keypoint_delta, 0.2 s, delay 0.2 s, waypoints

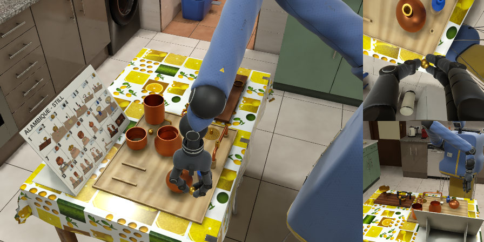R 34 898 677, 0 100 0, 100 0 -8, 9, tips 0 -16 176, 15 14 178, -15 16 178. Base. Camera 1046, 0 67 74, 100 0 0

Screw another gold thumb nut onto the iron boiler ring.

R503472511510500499492500500t500512495i500491496m500490497 B501500500
